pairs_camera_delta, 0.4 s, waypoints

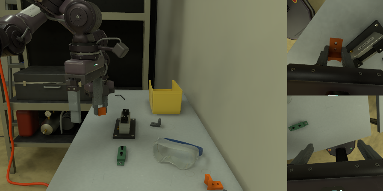R -134 30 584, -3 95 30, -22 28 -93, 110. L -177 63 993, -2 96 29, 77 -17 61, 30. Base. Camera 460, 2 -95 -30

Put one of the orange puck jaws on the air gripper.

R: position x=+0 y=+0 z=+0 rotation rx=+0.1 ry=+0.0 rz=-0.1 | L: position x=+22 y=-21 z=+16 rotation rx=+0.0 ry=+13.6 rz=+4.3 grip=-30
